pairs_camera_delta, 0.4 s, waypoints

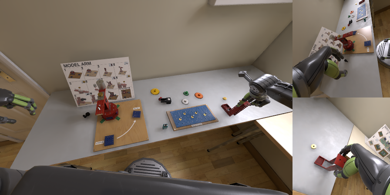R 587 39 583, -1 63 77, 98 -16 14, 62, tips 15 8 125, 24 85 126, 7 85 125, -10 40 66, -22 39 60. L -450 66 352, 0 64 77, -72 53 -44, 40, tips 15 -19 125, 23 -74 125, 6 -75 126, -10 -40 66, -21 -39 60. Base. Head 5 50. Camera 1396, 0 -64 -77

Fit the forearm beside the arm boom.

R: position x=+0 y=+0 z=-1 rotation rx=+0.1 ry=+0.0 rz=+0.0 grip=-9 thumb thumb_x=+0 thumb_y=+5 thumb_z=+0 index index_x=+0 index_y=-4 index_z=+0 middle middle_x=+0 middle_y=-5 middle_z=+0 ring ring_x=+0 ring_y=+0 ring_z=+0 little little_x=+0 little_y=+0 little_z=+0 | L: position x=+0 y=+0 z=+0 grip=-1 thumb thumb_x=+0 thumb_y=+1 thumb_z=+0 index index_x=-1 index_y=-1 index_z=+0 ring ring_x=+0 ring_y=+0 ring_z=-1 little little_x=+1 little_y=+0 little_z=+0 | base forward=+0 left=+0 turn_left=+0.0 | head pan=-0.1 tilt=+0.0
